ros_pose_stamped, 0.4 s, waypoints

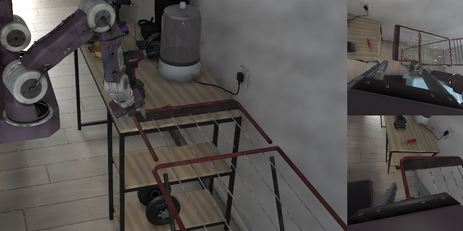R 445 -1 946, 37 44 -82, 91 0 41, 55. L 376 131 1354, 39 -28 -88, -17 -96 24, 110. Camera -30 -1735 2026, 29 81 -51, 95 -31 4
right_pose: {position: {x: 0.4448, y: -0.0006, z: 0.9462}, orientation: {x: -0.640, y: -0.708, z: -0.299, w: 0.011}}
right_gripper: {position: 0.0550}
left_pose: {position: {x: 0.3761, y: 0.1312, z: 1.3539}, orientation: {x: 0.967, y: -0.058, z: 0.210, w: 0.134}}
left_gripper: {position: 0.1100}

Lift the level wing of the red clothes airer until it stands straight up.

right_pose: {position: {x: 0.4715, y: 0.0311, z: 0.8837}, orientation: {x: -0.640, y: -0.708, z: -0.299, w: 0.011}}
left_pose: {position: {x: 0.3772, y: 0.1318, z: 1.3535}, orientation: {x: 0.967, y: -0.059, z: 0.210, w: 0.134}}
